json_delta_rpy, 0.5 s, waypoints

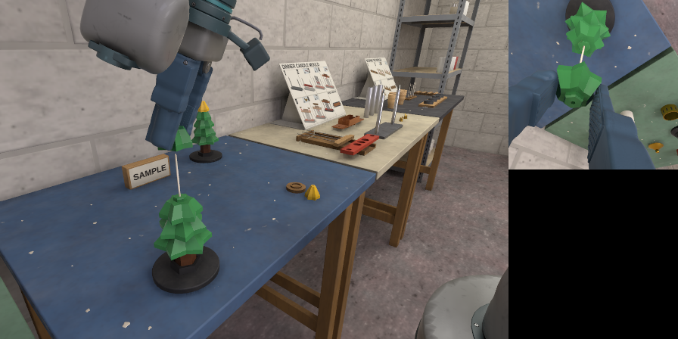R 413 310 1024, 24 29 -93, -68 73 6, 37. Camera 66 435 1125, 73 -56 -38, -61 -79 1

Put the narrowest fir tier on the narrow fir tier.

{"arm": {"position": {"x": 1.4, "y": 1.1, "z": -41.3}, "grip": 0.36}}
